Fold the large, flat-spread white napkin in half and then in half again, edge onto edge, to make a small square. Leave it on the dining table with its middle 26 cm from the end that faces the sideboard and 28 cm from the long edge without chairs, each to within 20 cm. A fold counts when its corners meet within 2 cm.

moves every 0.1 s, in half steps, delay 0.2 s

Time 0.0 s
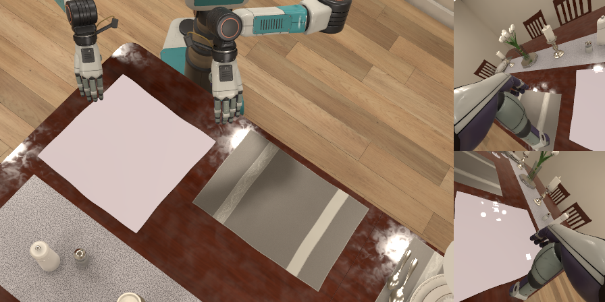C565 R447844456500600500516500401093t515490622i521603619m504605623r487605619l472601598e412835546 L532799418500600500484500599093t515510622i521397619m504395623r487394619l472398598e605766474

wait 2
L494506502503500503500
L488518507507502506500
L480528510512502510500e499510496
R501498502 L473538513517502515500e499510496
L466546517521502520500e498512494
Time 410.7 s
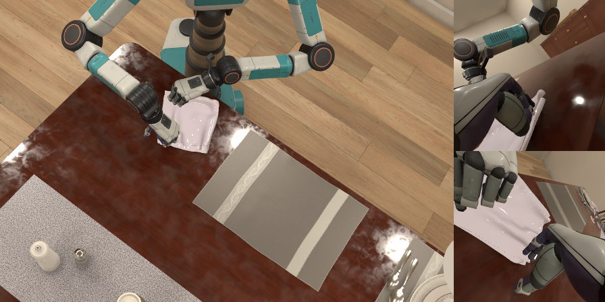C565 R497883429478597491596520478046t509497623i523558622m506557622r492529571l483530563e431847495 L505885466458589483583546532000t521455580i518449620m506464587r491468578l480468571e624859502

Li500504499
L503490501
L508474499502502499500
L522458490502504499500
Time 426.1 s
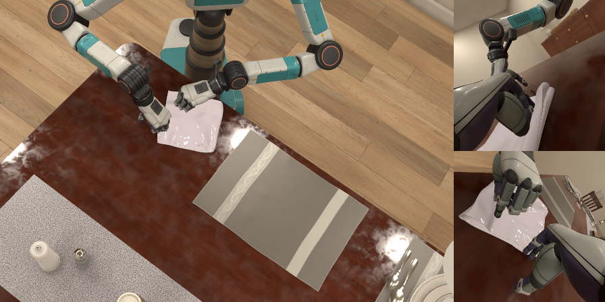C565 R491884441482598493589513457048t509497623i523561623m506557622r492529571l483530563e420842510 L510884461458589484583545532000t521455580i518450619m506464587r491468578l480468571e629852499

R498470490505488492500 L515458499e518468485
R496470472506482489500 L508476499e510482494
R497474452508478486500 Le504494499
R498484439509480484500
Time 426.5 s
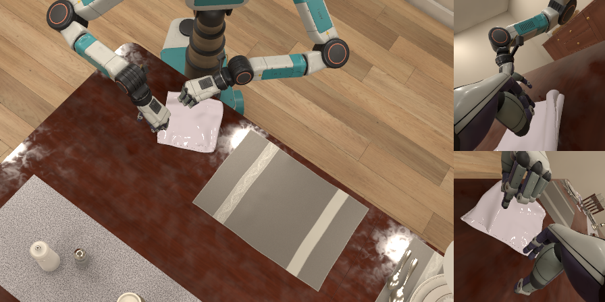C565 R490879440485599494591512461048t509497623i523562623m506557622r492529571l483530563e420841508 L513875461458589484583545532000t521455580i518450619m506464587r491468578l480468571e633847496

R498492432508482486500 L500500500
R499498441505486490500
R500502455502490493500
R500502477
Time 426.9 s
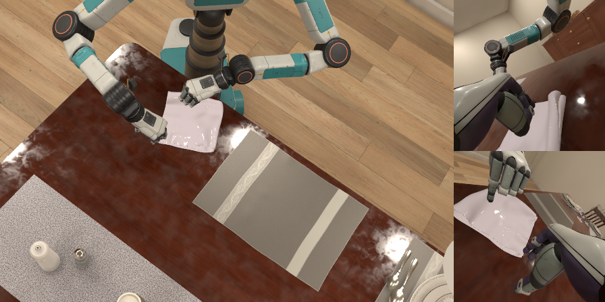C565 R490876427496600499597503477048t509497623i523562623m506557622r492529571l483530563e426843498 L513874460458589484583545532000t521455580i518450619m506464587r491468578l480468571e633846496

R500500494
R498500501500500500500
hold
R500498500
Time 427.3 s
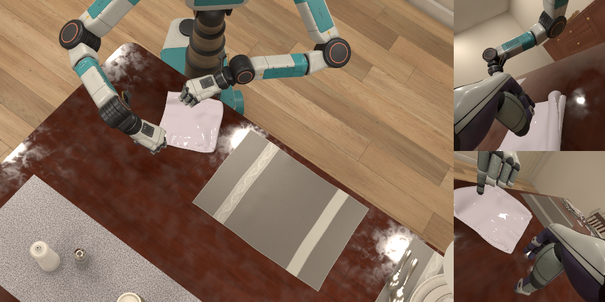C565 R490876421500600500598500481048t509497623i523562623m506557622r492529571l483530563e431844493 L513874460458589484583545532000t521455580i518450619m506464587r491468578l480468571e633846496

R502498499499500498500
R502494489495496491500
R503488475492490484500
R508486465491486476500
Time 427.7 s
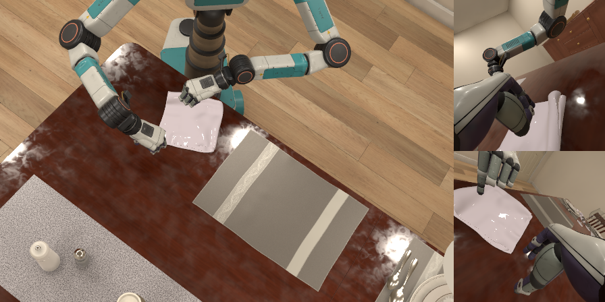C565 R490876421501600500598499481048t509497623i523562623m506557622r492529571l483530563e431844493 L513874460458589484583545532000t521455580i518450619m506464587r491468578l480468571e633846496

R513488463489484472500
R516492464488484470500
R519494465488484470500
R524498467488484470500
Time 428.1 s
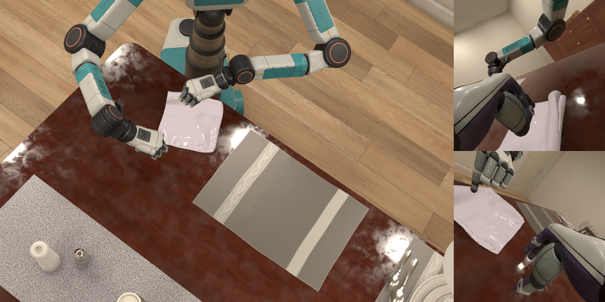C565 R493874414518598494598482492048t509497623i523562623m506557622r492529571l483530563e435847490 L513874460458589484583545532000t521455580i518450619m506464587r491468578l480468571e633846496

R529502470488484470500
R532506473488484470500
R535510474489484472500
R533512479489486476500
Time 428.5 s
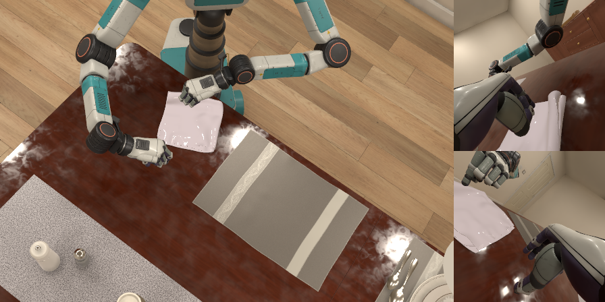C565 R499873406541590490591459506048t509497623i523562623m506557622r492529571l483530563e444850484 L513874460458589484583545532000t521455580i518450619m506464587r491468578l480468571e633846496

R527508485491490482500
R515504494496496491500
hold
R500500500500500500500
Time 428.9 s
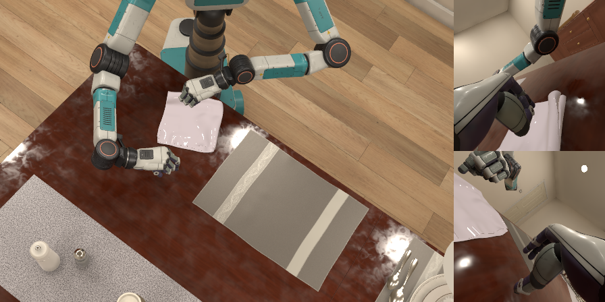C565 R507875401559580488580444519048t509497623i523562623m506557622r492529571l483530563e454851478 L513874460458589484583545532000t521455580i518450619m506464587r491468578l480468571e633846496

hold
hold
R495480504504504509500t506514499i501515501m501515502r500501503l499502508 L506478500501502497500
R490458506507508519500t506510499i501526500m500527501l499503506 L515456501502504495500
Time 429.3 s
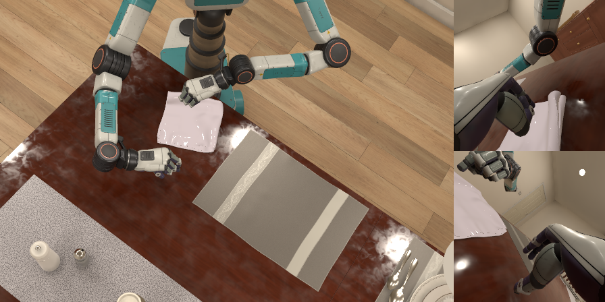C565 R507875401560579488580443520048t509497623i523562623m506557622r492529571l483530563e455851477 L513874460458589484583545532000t521455580i518450619m506464587r491468578l480468571e633846496

R485446510509510524500t505503498i500525499m500531500r500501503l499502505 L526444501502504495500
R477444513513512527500t502493499i500518498m500523499r499501503l500501502 L538442498502504493500
R468444517513512527500t500490499i500512497m500516499r499501503 L552442497503504492500
R460448520513510527500t500492500i500509498m500510500l501500502 L562446495503504492500
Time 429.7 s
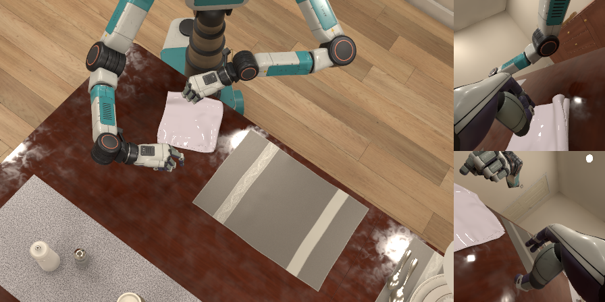C565 R505868402549586490587452513063t515506623i524586623m506583624r492530575l481532568e450849478 L517866460460590486585543531000t521455580i518450619m506464587r491468578l480468571e636838493

R456454524513510527500t500495500 L571454494502504493500
R451460523512512525500 L575462495502504493500
R457468521510510520500 L567470496502504495500
R466478517508506514500 L552478495503504497500
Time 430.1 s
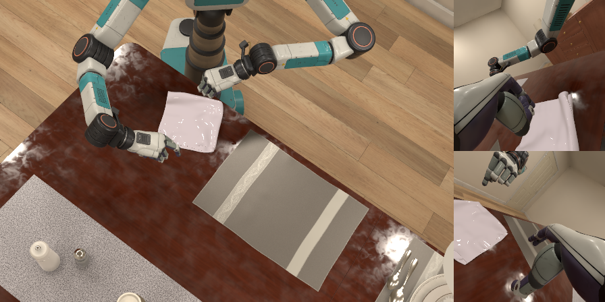C565 R495857406528596495596472501088t515496622i524599621m506599623r491531578l482532570e441841479 L530855459465593488588537529000t521455580i518450619m506464587r491468578l480468571e647823495

R482490509 L528490496
R494496502501500502500 L508498499
hold
hold
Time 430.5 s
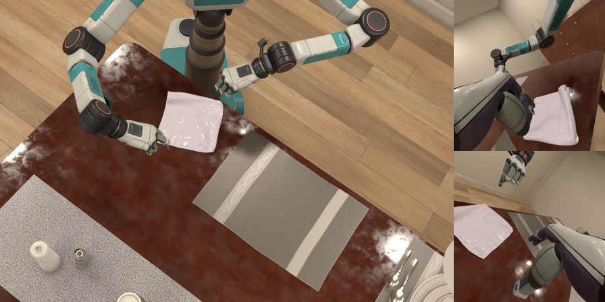C565 R488852410517598499598483495089t515495622i524599621m506600623r491531578l482532571e436837481 L542850458467594490590535527000t521455580i518450619m506464587r491468578l480468571e654816501

Li500499500
Lt499500506i499492502m500498503r500500501
Lt498509525i499474504m499487520r499496515l500498505
Lt495534540i500460502m498468533r497479535l497488522
Lt495551533i503463499m498449530r496445540l493460533
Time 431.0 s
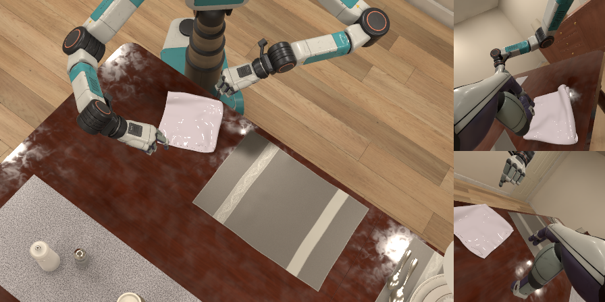C565 R488852410517599499598483495089t515495622i524599621m506600623r491531578l482532571e436837481 L542850458467594490590534527000t521455584i517445621m506462589r491468579l480468571e654816501

Li504473496m499447516r497441526l493439522
Lt498525502i504485497m500468505r500455506l495446504
Lt499510499m500482499r500475497l498471494
Li501497499r500487497l499488495
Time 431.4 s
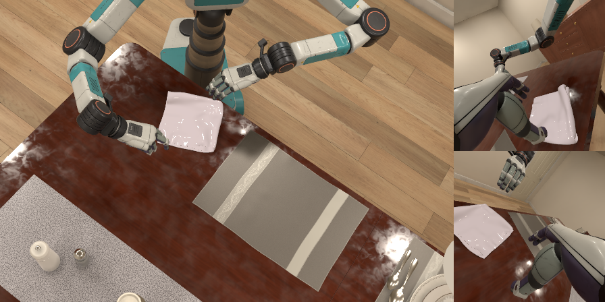C565 R488852410517598499598483495089t515495622i524599621m506600623r491531578l482532571e436837481 L542850458467594490590534527085t516504623i520401620m504406624r487412623l473418606e654816501

hold
Ll500498499
hold
hold
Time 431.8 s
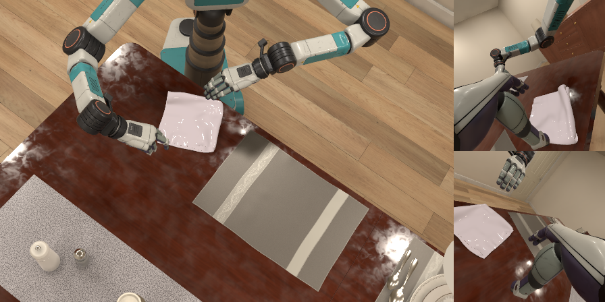C565 R488852410517598499598483495089t515495622i524599621m506600623r491531578l482532571e436837481 L542850458467594490590534527093t515510622i522396619m504395623r487394620l471399599e654816501

hold
hold
hold
hold
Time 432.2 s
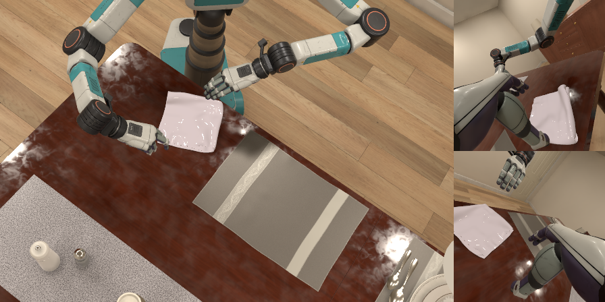C565 R488852410517598499598483495089t515495622i524599621m506600623r491531578l482532571e436837481 L542850458467594490590534527093t515510622i522396619m504395623r487394619l472399599e654816501

hold
hold
hold
hold
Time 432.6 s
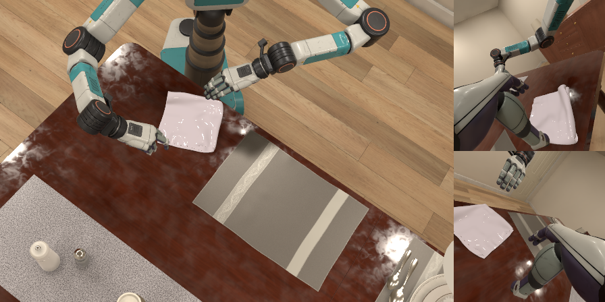C565 R488852410517598499598483495089t515495622i524599621m506600623r491531578l482532571e436837481 L542850458467594490590534527093t515510622i522396619m504395623r487394619l472399599e654816501

done
